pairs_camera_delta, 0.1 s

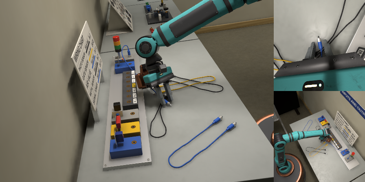R 119 36 1118, 34 92 17, -82 38 -43, 28. Camera 627, -14 -85 -50

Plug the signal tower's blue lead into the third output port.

position x=-1 y=+0 z=+1 grip=-28
